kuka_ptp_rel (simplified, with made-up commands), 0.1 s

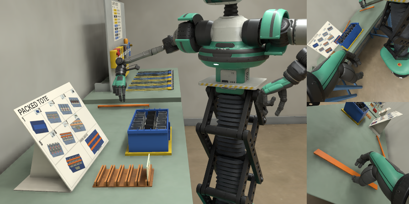R joints 109 140 -117 78 119 -75 -100, 44 -641 56, 0 0 -100, 86 51 0, 34, tips 15 23 125, 24 71 125, 6 71 125, -10 41 66, -21 39 60. L joints 47 90 -57 118 122 -63 -69, 334 278 170, -3 -3 -100, -9 100 -3, 23, tips 15 -28 124, 24 -66 125, 6 -66 125, -10 -40 66, -21 -39 59. Torso joints 356. Base. Camera 1476 549 507, -80 -54 -25, -55 83 -4

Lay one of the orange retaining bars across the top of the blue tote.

R: GRIP(33.6)
